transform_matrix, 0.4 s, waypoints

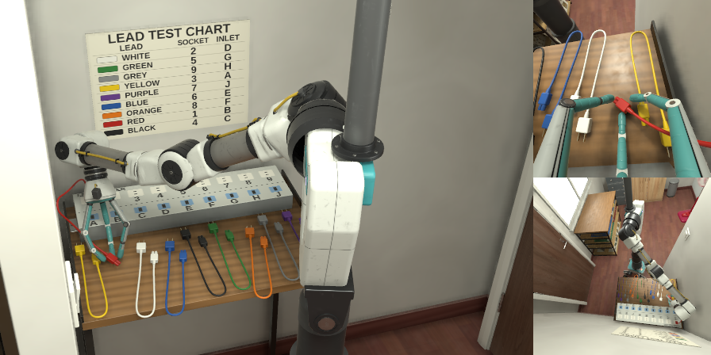R 522 -427 844, -21 49 -85, 91 -22 -35, 35, tips 0 -24 200, 21 11 199, -21 12 200. Base. Camera 132 1085 2116, 0 -83 -56, -100 -2 3
matrix: 0.361 0.908 -0.212 0.522 0.846 -0.223 0.485 -0.427 0.394 -0.354 -0.848 0.844; gripper: 0.035; thumb: 0.000 -0.024 0.200; index: 0.021 0.011 0.199; middle: -0.021 0.012 0.200
base: 0.000 0.000 0.000

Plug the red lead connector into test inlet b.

matrix: 0.359 0.910 -0.208 0.523 0.846 -0.223 0.485 -0.426 0.395 -0.350 -0.850 0.841; gripper: 0.034; index: 0.020 0.011 0.199; middle: -0.020 0.012 0.200
